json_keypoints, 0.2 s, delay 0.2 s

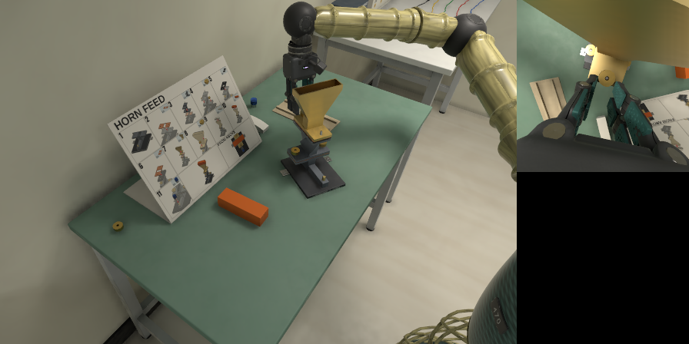R 619 -537 183, -10 15 -98, 82 57 0, 29. Base. Camera 597 354 781, 11 -70 -70, -99 -17 1
{"arm": {"points": [630.6, -554.4, 301.2, 598.8, -550.4, 183.0, 638.7, -522.8, 183.2]}, "base": [0.0, 0.0, 0.000]}

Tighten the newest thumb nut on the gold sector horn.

{"arm": {"points": [618.0, -550.2, 303.5, 587.1, -546.2, 185.2, 626.3, -519.2, 185.4]}, "base": [0.3, 0.0, 0.003]}
